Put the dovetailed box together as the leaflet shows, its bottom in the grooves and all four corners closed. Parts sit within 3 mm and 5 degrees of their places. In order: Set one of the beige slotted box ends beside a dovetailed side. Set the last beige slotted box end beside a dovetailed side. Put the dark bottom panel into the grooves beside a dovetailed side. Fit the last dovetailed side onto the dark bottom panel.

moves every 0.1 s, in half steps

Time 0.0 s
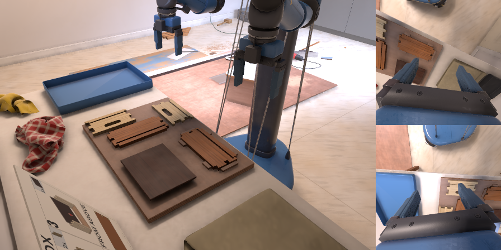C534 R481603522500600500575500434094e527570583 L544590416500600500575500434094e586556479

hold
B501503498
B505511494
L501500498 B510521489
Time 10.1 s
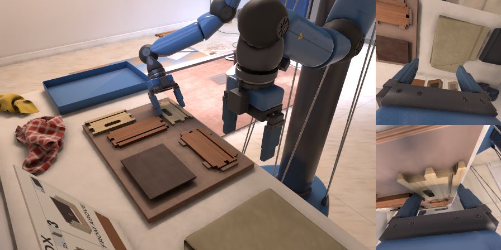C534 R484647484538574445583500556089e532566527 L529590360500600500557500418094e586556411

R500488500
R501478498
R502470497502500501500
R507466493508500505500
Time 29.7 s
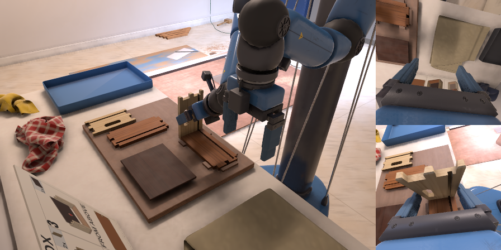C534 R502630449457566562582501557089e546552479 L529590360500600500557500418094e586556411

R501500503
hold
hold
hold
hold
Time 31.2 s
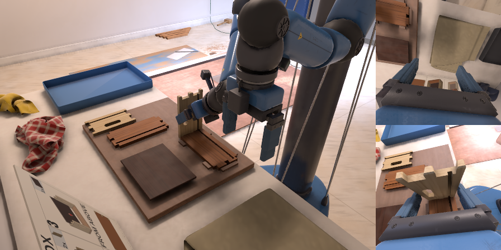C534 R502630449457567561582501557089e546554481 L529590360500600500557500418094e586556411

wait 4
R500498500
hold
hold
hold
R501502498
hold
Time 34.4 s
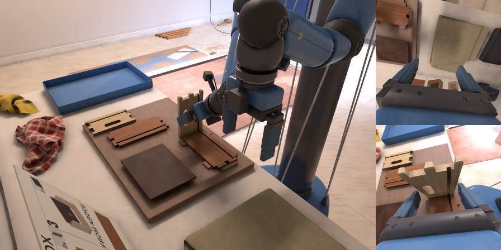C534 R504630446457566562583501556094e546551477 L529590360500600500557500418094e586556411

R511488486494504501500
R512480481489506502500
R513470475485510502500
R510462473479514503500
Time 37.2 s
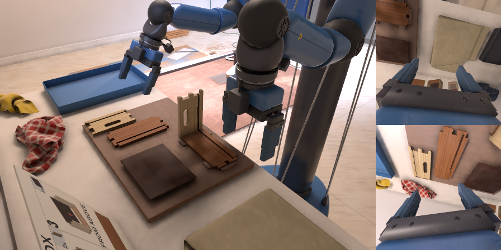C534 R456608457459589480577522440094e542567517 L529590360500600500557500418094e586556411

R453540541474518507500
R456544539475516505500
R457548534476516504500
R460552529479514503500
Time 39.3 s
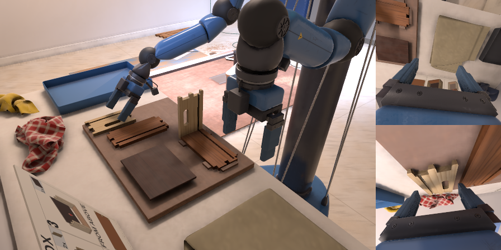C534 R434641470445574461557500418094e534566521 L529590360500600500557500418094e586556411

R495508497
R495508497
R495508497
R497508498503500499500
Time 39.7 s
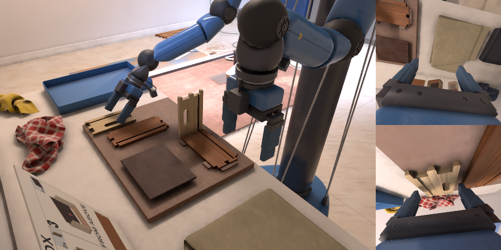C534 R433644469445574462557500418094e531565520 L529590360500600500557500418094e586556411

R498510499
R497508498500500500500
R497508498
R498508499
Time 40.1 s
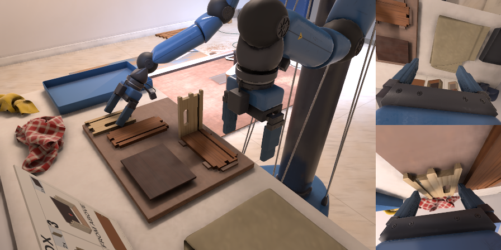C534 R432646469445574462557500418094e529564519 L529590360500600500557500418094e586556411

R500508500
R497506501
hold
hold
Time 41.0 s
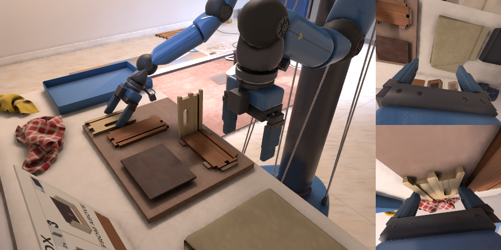C534 R431647469445574462557500418094e527563518 L529590360500600500557500418094e586556411

hold
hold
R500500500500500500460
R500500500500500500460
R500500500500500500460
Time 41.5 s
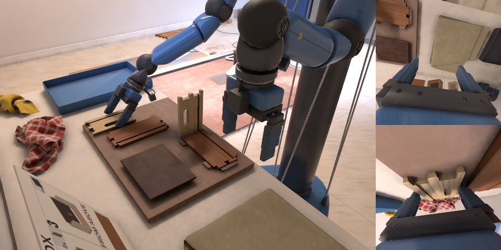C534 R431647469445574462557500418094e527563518 L529590360500600500557500418094e586556411

hold
hold
R500500500500500500490
R500500500500500500490
R500500500500500500490
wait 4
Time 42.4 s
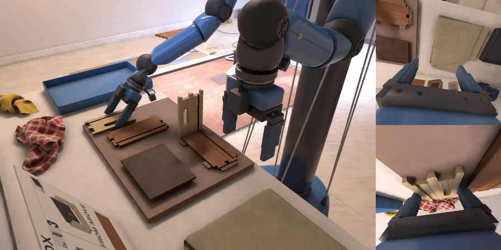C534 R431647469445574462557500418089e527563518 L529590360500600500557500418094e586556411

L498502503497502501472
L497504505494504501500
L495506511492508502500
L492508516487512501500
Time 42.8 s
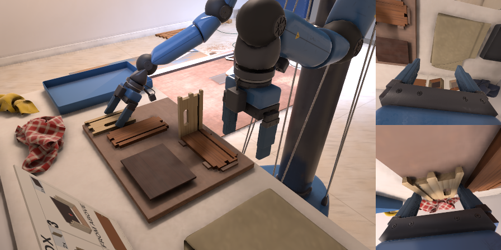C534 R431647469445574462557500418089e527563518 L528591362499600495553496415080e587558413

L489512521482518503500
L487512525479522503500
L486514529478522505500
L485514531478522505500
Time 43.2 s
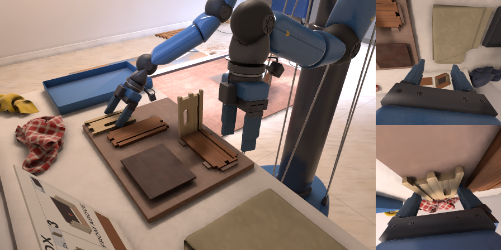C534 R431647469445574462557500418089e527563518 L525594368494598480539483410066e591562421

L483514530476522504500
L482514529476522504500
L483516530478522505500
L483516530478522505500
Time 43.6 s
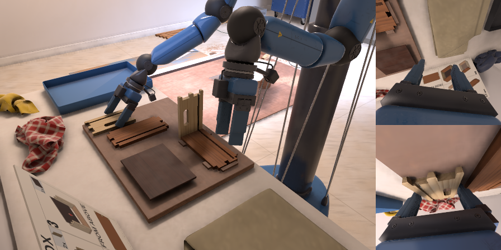C534 R431647469445574462557500418089e527563518 L521598374486592464524468408066e597566430

L483514530476522504500
L483512530476522504500
L483514530478522505500
L483514530478522505500
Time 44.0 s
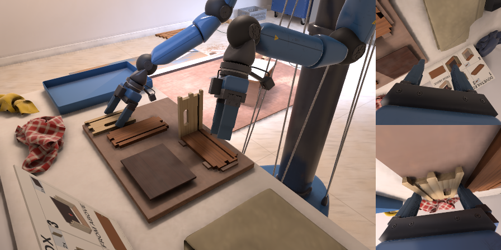C534 R431647469445574462557500418089e527563518 L518601381476584451510452413066e604568436

L483512530478524505500
L485514531478524505500
L484514532478522505500
L481514533476522504500
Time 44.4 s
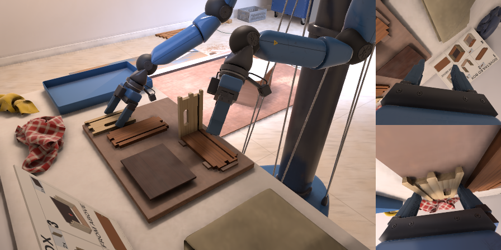C534 R431647469445574462557500418090e527563518 L514604388464574443497438422066e611570441

L480516532476522504500
L479520529478522505500
L478522531478522505500
L477522533478522505500
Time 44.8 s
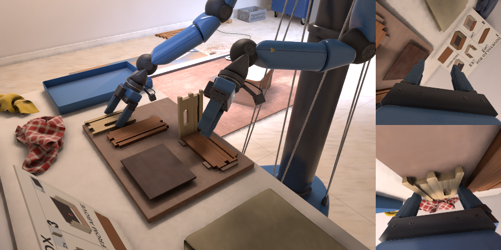C534 R431647469445575462557500418090e527563518 L509608395452562438487425436066e616570442

L474526533478522505500
L472528532476522504500
L471530531476524504500
L469530530478524505500
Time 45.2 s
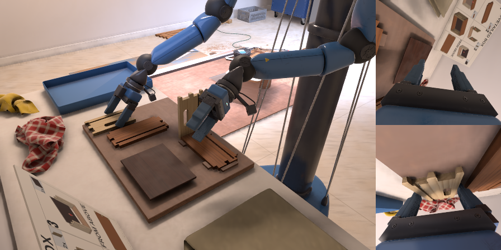C534 R431647469445575462557500418090e527563518 L503615402439549437480414453066e617570443

L469532530478522505500
L470534533478522505500
L473536530479522503500
L474538529481520504500
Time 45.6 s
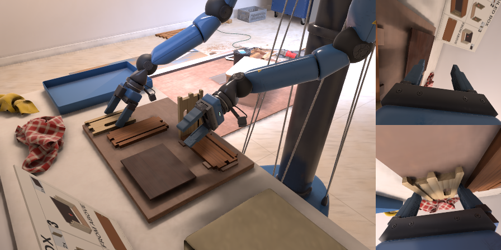C534 R431647469445575462557500418090e527563518 L496623409428536441476407472066e613570443

L478542526483518504500
L483542523485516502500
L490540515490510501500
L496538507497504501500
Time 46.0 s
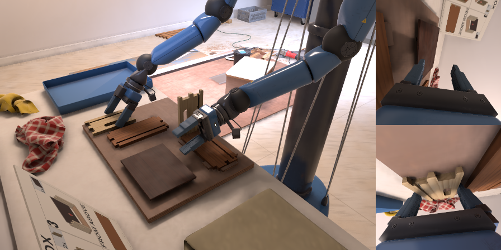C534 R431647469445575462557500418090e527563518 L493632413422529445476404483066e605569444

L499530502499502502500
L500520500
hold
L500502500
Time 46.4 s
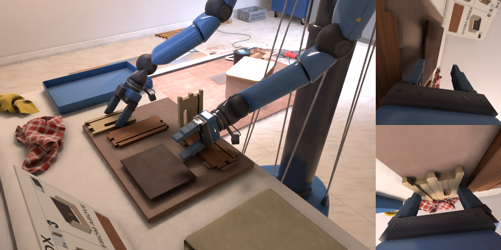C534 R431647469445575462557500418090e527563518 L493636413421529446476404484066e600568444

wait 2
L498500499
L497504498
L495508497501500498500
L493510496
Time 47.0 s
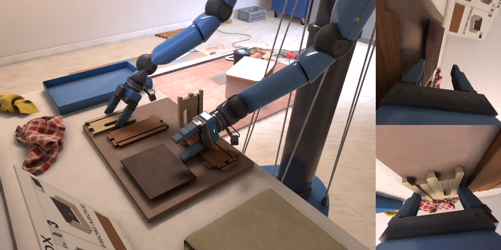C534 R431647469445575462557500418090e527563518 L492637413421529446476404484066e599567444

L492508497
L494508498
L497506498
L500506500
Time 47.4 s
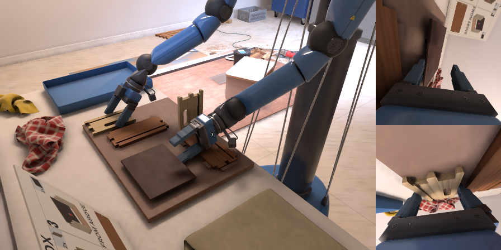C534 R431647469445575462557500418090e527563518 L491639412421529446476404483066e595566444

L500504500
L498504499
L500500500
hold
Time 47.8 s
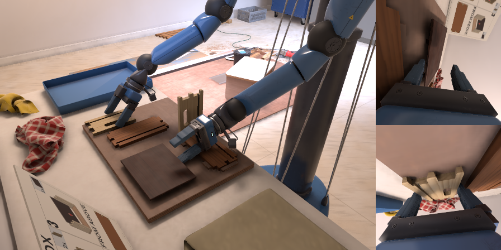C534 R432647469445575462557500418090e527563518 L491639412421529446476404483066e594566444

hold
hold
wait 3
L497500498
hold
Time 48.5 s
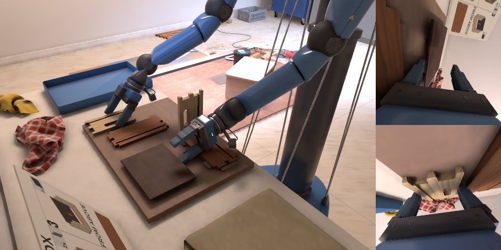C534 R431647469445575462557500418090e527563518 L491639412421530446476404483066e594566444

L495500497
L493500496
L500500500
hold
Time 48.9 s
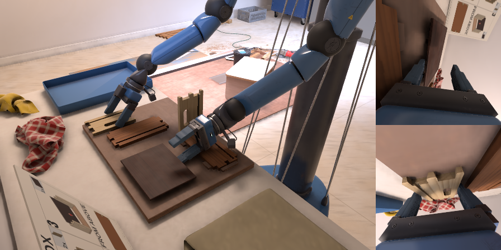C534 R431647469445575462557500418090e527563518 L490639412421530446476404483065e593566444

hold
hold
hold
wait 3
L501498498
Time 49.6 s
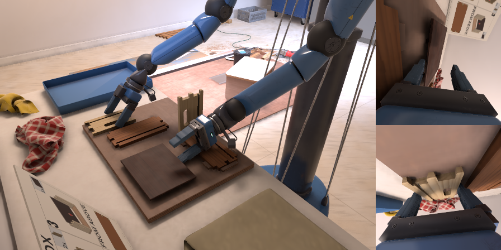C534 R431647469445575462557500418090e527563518 L490639412421529446476404483066e594566444

L499498497
L497498498
L494498498
L495498497
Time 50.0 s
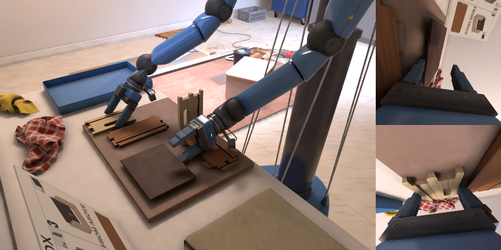C534 R431647469445575462557500418090e527563518 L490639412421530446476404483066e593566443

L495500497
L495500497
L495498497
L493498496
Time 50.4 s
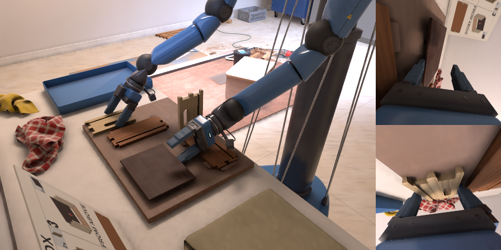C534 R431647469445575462557500418090e527563518 L489639411421530446476404483066e592565443

L493500496
L495500497
hold
hold
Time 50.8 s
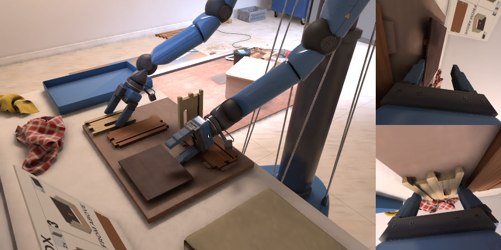C534 R431647469445575462557500418090e527563518 L488639410421530446476404483066e590565443

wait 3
L500500500
hold
L498500499
L497502498
L497500498
L500500500
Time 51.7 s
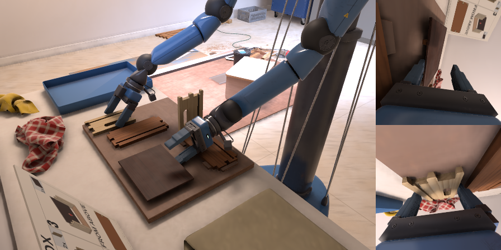C534 R431647469445575462557500418090e527563518 L487639410421529446476404483066e589564443

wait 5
L500500500500500500460
L500498500500500500460
L500496500500500500460
hold
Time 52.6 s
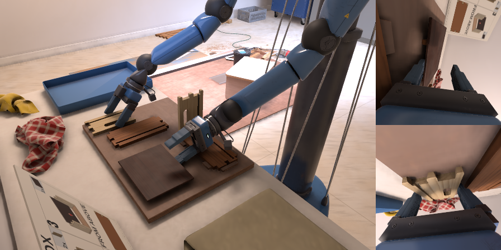C534 R431647469445575462557500418090e527563518 L487639410421529446476404483061e590564443

L498496499
L498496499500500500460
L500496500500500500460
L500496500
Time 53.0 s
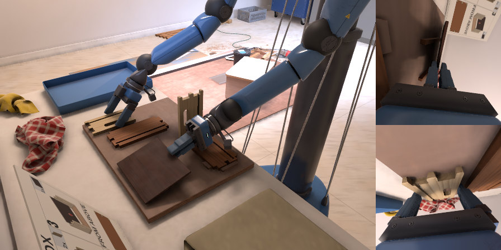C534 R431647469445575462557500418090e527563518 L487638410421529446476404483006e590565443

L500496500
hold
hold
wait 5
L502496501501500498500
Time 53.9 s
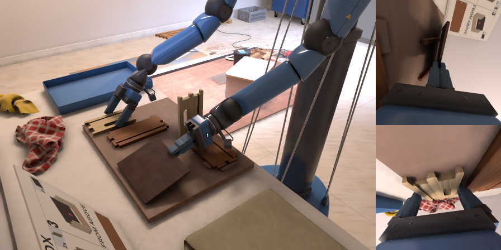C534 R431647469445575462557500418090e527563518 L487638410421530446476404483005e591565443

L502494501502500497500
L502492501503500495500
L503488499505498492500
L503484499508498488500
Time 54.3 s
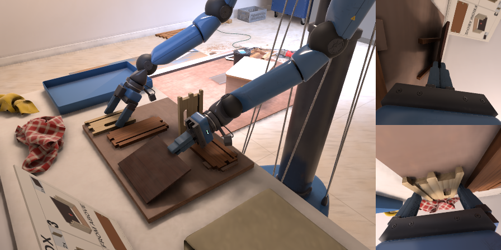C534 R431647469445575462557500418090e527563518 L487636410423535446471406480005e596567443

L502478501509500487500
L501474503509500487500
L501472503510500485500
L502470501511502483500
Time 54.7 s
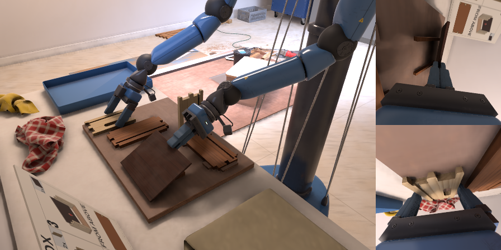C534 R431647469445575462557500418090e527563518 L488631410428547449461412473005e602568443

L502472501511502483500
L500474500511500483500
L498476499511500483500
L496478500514500483500
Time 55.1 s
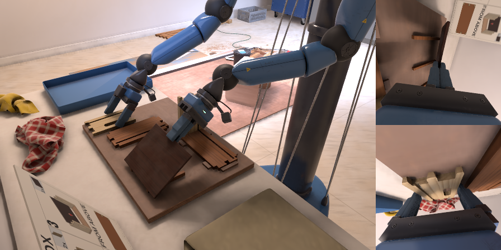C534 R431647469445575462557500418090e527563518 L488625410435561454450421466005e603568442

L496478500514500483500
L495480497511500483500
L495482497511500483500
L495482497511500483500
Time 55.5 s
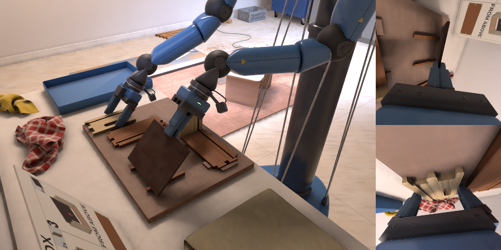C534 R431647469445575462557500418090e527563518 L487621410444573461439432459005e598567441

L496482495511500483500
L496484495511500483500
L493486496511500483500
L492486495511500483500
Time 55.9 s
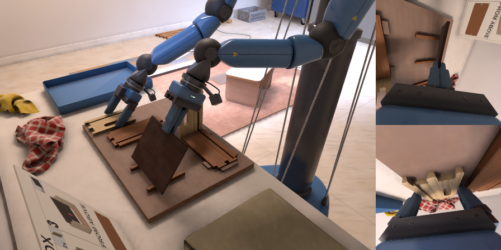C534 R431647469445575462557500418090e527563518 L486617409455583468431444453005e591565439

L493486496511500483500
L493486496512500484500
L492488495514500483500
L490488494512500481500
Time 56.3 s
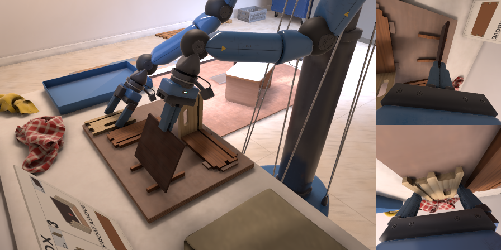C534 R431647469445575462557500418090e527563518 L484615408466591476424459449005e582561436

L490490494511500483500
L492492495510500485500
L493494496510500485500
L495494497508500488500
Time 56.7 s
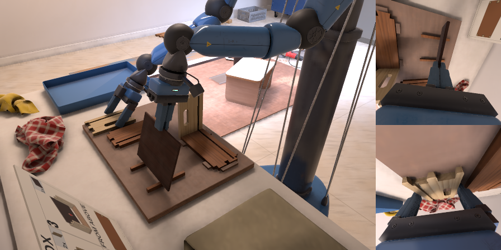C534 R431647469445575462557500418090e527563518 L482613406478596484420473446005e573555433

L497496498505500492500
L497496498504500493500
hold
hold
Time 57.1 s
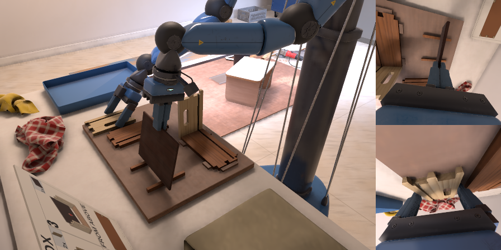C534 R431647469445575462557500418090e527563518 L481612406483598487419479445005e569552431

hold
hold
L500500500
hold
L500502500
hold
L500498500
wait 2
